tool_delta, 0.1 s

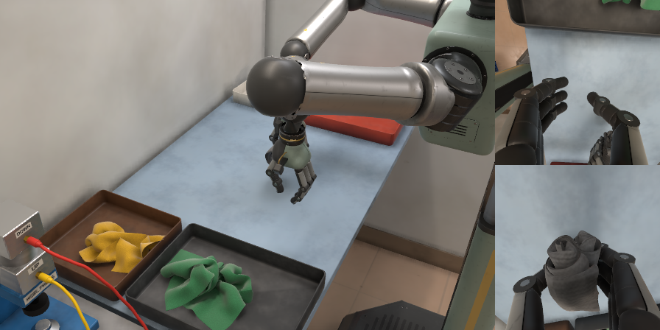R 117 832 1270, 0 100 0, 75 0 -66, 27, tips 0 -28 145, 23 17 147, 0 17 146, -23 16 147. L 103 770 1018, 0 100 0, -88 0 48, 30, tips 0 24 145, 23 -23 147, 0 -23 147, -23 -23 147. Base. Camera 933, 0 56 83, 100 0 0

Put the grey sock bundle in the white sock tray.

R505497497500500499497t500501500i500499500m500499500r500499500 L500500500500500500501t500500500i500500500m500500500r500499500 B500500500
